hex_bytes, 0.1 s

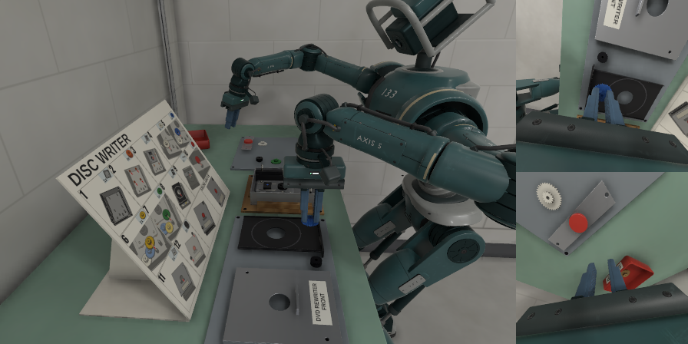R -107 371 1140, -26 96 9, -51 -5 -86, 22. L 101 366 536, 1 100 0, -100 1 7, 12. Base. Camera 448, -1 45 89, 100 1 0

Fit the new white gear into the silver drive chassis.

9067707D983A89A8CDCBB800800800800800800F01800800800
